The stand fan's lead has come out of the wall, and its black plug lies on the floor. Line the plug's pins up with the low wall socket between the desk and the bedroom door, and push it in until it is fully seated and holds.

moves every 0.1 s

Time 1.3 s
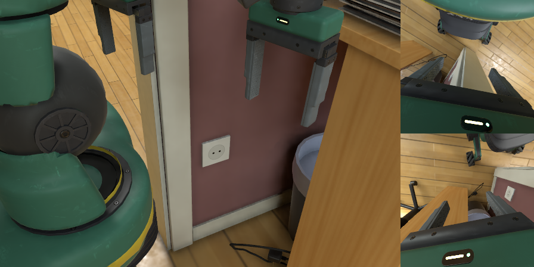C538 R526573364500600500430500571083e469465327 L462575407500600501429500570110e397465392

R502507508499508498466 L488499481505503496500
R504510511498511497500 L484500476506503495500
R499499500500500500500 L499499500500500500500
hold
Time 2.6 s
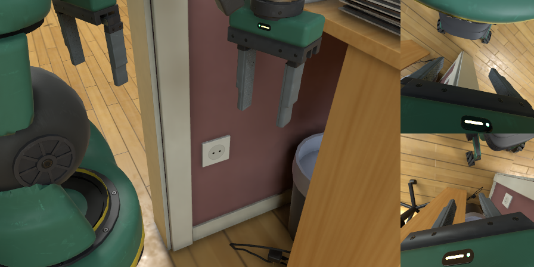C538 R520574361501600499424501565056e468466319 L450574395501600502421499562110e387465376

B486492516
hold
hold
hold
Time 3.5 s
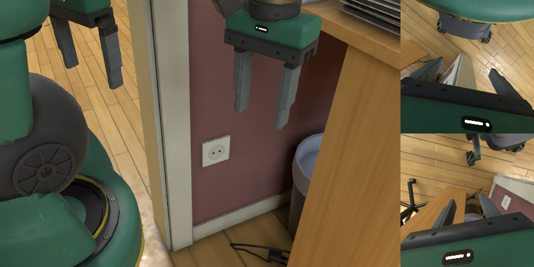C538 R519574361500600499423501563056e468466317 L449575394501600502420499561110e386465371

R499500500 L499500500
R499504500e500505500 L499504500e500505500
R499508499e500510500 L499508499e500510500
R499512499e499515499 L499512499e499515500
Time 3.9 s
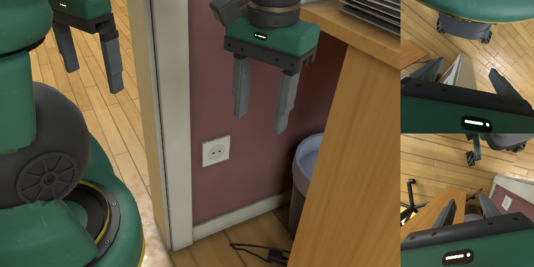C538 R519577361500600499423501563056e468468317 L449577394501600502420499561110e386467371

R499515500e500518500 L500516499e499518500
R500519500e500521500 L499520499e500521500
R500523500e501522501 L499523500e502522500
R499526499e502522502 L499526500e504522501
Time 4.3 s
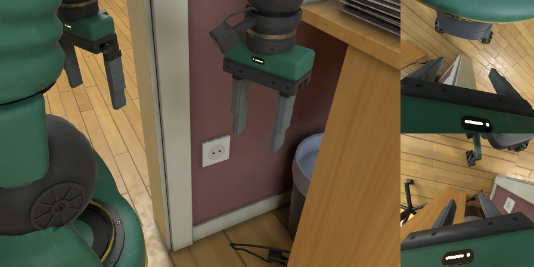C538 R519584361500600499423501563056e468476317 L449585394500600502420499560110e386475371

R500498500 L500498500
L500500500
hold
hold
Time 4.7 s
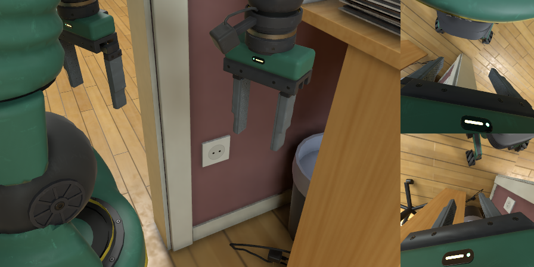C538 R519584361500600499423501563056e469475318 L449585394501600502420499561110e386474371

hold
hold
R499500500e499503499 L499501500e499503500
R499504500e499507499 L499505500e499507500
R499509499e500512500 L499509500e499512500
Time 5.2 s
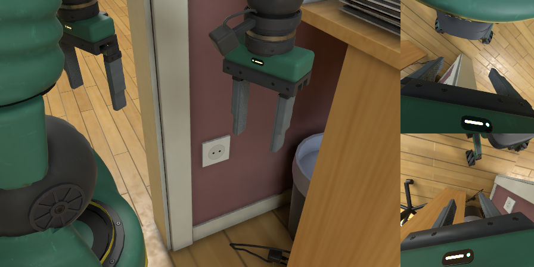C538 R519585361500600499423501563056e468476317 L449586394501600502421499561110e386476371

R500514500e500516500 L500513500e499515500
R499518500e500519500 L500518499e500519500
R499522500e501521501 L499522499e501521500
R499525499e502522502 L499526500e503521500
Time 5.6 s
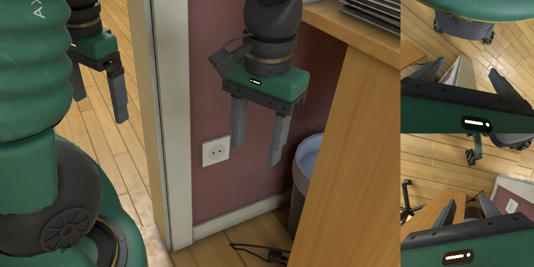C538 R519593361500600499423501563056e469484318 L449594394501600502420499561110e386483371

R499524499e502522502 L499524500e502521500
R500521500e500521500 L499521499e500521500
R500519500e500521500 L499520498e499521500
R499519499e500521500 L500520499e500521500
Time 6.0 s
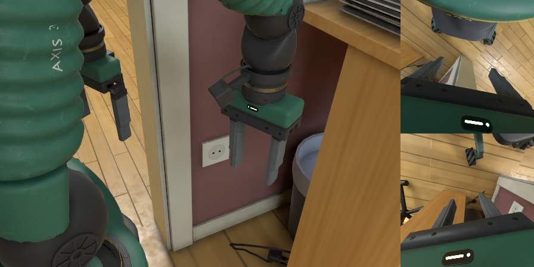C538 R519604361500600499423501563056e469493318 L449604394501600502420499561110e387492371

R499518499e499521499 L500519499e499521500
R500519500e500521500 L499519498500500500500e499521500
R499498500e499503499 L499499500e498503500
R499491500500500500500e500492500 L500491500500500500500e501492500
